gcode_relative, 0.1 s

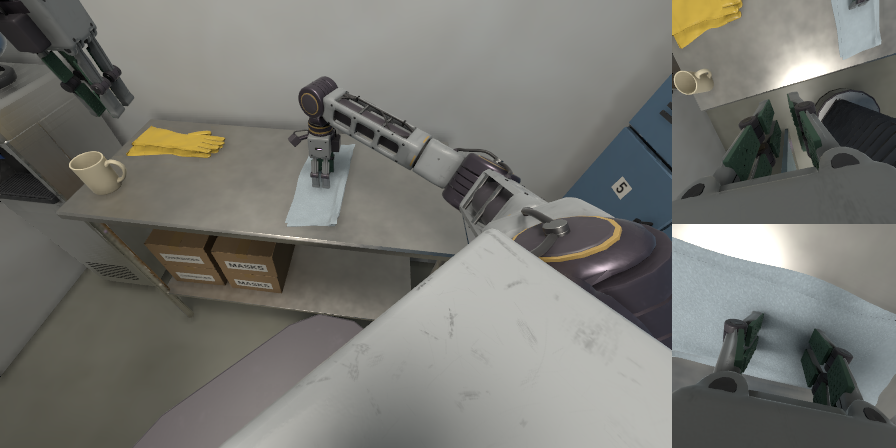R 619 -410 820, -1 0 -100, 69 -72 -1, 62. L 656 -29 1152, 11 -10 -99, -70 -71 0, 22. Camera 88 -49 1371, 50 -39 -77, -61 -79 0

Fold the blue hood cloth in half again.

T1 G91 G1 X0.1 Y0.0 Z-0.6
